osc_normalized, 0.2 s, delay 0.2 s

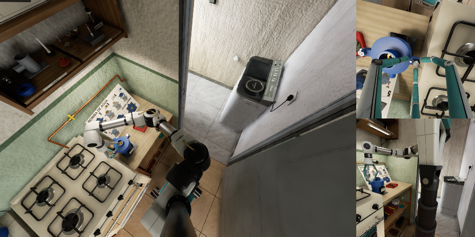R 549 55 963, 0 0 -100, 18 98 0, 36, tips 0 -29 200, 19 12 199, -19 11 199. Base. Camera 18 -54 1985, 28 -36 -89, -78 -62 0

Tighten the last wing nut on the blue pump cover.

[-0.004, 0.002, 0.055, 0.001, 0.001, 0.184, 0.62, 0.000, 0.008, -0.003, 0.000, 0.000, 0.000, -0.006, -0.001, 0.002, 0.000, 0.000, 0.000]
